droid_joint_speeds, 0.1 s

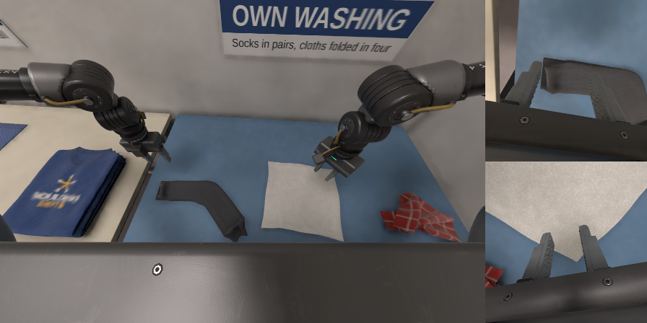R joints 109 41 -115 138 -71 1 -124, 384 -266 944, -1 0 -100, 79 61 -1, 33. L joints 106 48 -116 121 -69 3 -21, 451 304 924, -1 -7 -100, -4 -100 7, 60. Torso joints 733. Base. Head 0 57. Camera 130 -2 1415, 54 0 -84, 0 -100 0

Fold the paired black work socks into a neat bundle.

[-0.09, 0.04, -0.03, -0.29, 0.02, 0.05, -0.32, 0.70, -0.07, -0.14, -0.01, -0.27, 0.02, 0.08, -0.12, 0.46, 0.000, -0.177, -0.001, 0.16, 0.00, 0.00]
